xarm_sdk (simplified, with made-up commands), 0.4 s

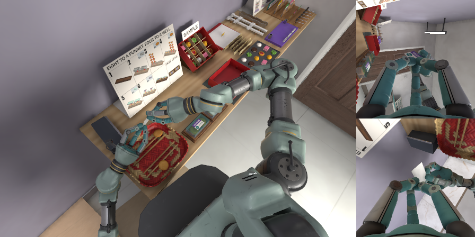R 463 -96 248, 58 63 -52, -79 60 -16, 2, tips 0 1 145, -11 7 141, -10 -10 146. L 461 -52 214, 30 -87 40, 42 49 76, 0, tips 0 8 145, 6 -3 144, -6 -3 145. Base. Camera 109 100 873, 38 -37 -85, -63 -77 5
right.set_servo_cartesian([463.1, -95.6, 247.6, -162.9, 57.2, -112.8])
right.set_gripper_position(14)
right.move_thumb(0.0, 0.8, 144.7)
right.move_index(-11.1, 6.6, 140.7)
right.move_middle(-9.6, -9.8, 145.7)
left.set_servo_cartesian([461.0, -52.2, 213.8, 62.5, 31.0, 4.1])
left.set_gripper_position(0)
left.move_thumb(0.0, 8.5, 144.6)
left.move_index(5.8, -3.1, 143.9)
left.move_middle(-5.9, -3.0, 144.6)
base.move(0.0, 0.0, 0.0)

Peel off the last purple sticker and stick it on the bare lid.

right.set_gripper_position(0)
right.move_thumb(0.0, 3.6, 142.4)
right.move_index(-6.0, -3.4, 140.4)
right.move_middle(6.4, -3.9, 139.7)
left.move_thumb(0.0, 3.5, 141.8)
left.move_index(-0.9, 0.2, 140.0)
left.move_middle(1.5, 1.9, 139.7)
base.move(0.1, 0.0, 0.0)
